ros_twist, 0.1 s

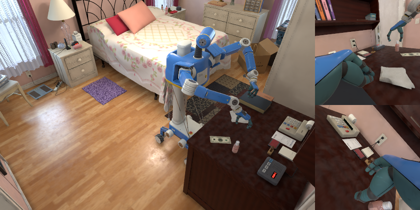R 658 -196 978, 4 2 -100, 97 26 4, 66, tips 15 6 125, 21 87 126, 4 87 126. L 520 182 952, 0 -64 -76, -91 32 -27, 0, tips 13 -40 123, 22 -47 125, 4 -49 125. Base. Camera 1011 -1387 2121, -55 51 -66, 69 72 -2

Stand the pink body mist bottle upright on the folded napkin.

right_twist: {linear: {x: 0.081, y: -0.220, z: 0.016}, angular: {x: 0.01, y: 0.04, z: -0.44}}
right_gripper: {position: 0.066}
right_thumb: {thumb_x: 0.000, thumb_y: 0.000, thumb_z: 0.000}
right_index: {index_x: 0.000, index_y: 0.000, index_z: 0.000}
right_middle: {middle_x: 0.000, middle_y: 0.000, middle_z: 0.000}
left_twist: {linear: {x: 0.000, y: -0.004, z: 0.001}, angular: {x: 0.00, y: 0.00, z: 0.00}}
left_gripper: {position: 0.000}
left_thumb: {thumb_x: 0.000, thumb_y: 0.000, thumb_z: 0.000}
left_index: {index_x: 0.000, index_y: 0.000, index_z: 0.000}
left_middle: {middle_x: 0.000, middle_y: 0.000, middle_z: 0.000}
cmd_vel: {linear: {x: 0.000, y: 0.000}, angular: {z: 0.00}}
